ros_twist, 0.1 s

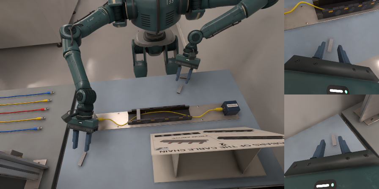R 733 -377 64, 77 -21 -60, -27 -96 -1, 43. L 428 95 68, 50 -26 -82, -46 -89 0, 40. Base. Camera 925 -85 673, -58 -4 -82, 5 100 -8

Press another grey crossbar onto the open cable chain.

right_twist: {linear: {x: 0.038, y: -0.015, z: -0.050}, angular: {x: 0.00, y: 0.00, z: 0.00}}
right_gripper: {position: 0.040}
left_twist: {linear: {x: 0.019, y: -0.003, z: -0.060}, angular: {x: 0.00, y: 0.00, z: 0.00}}
left_gripper: {position: 0.040}
cmd_vel: {linear: {x: 0.000, y: 0.000}, angular: {z: 0.00}}
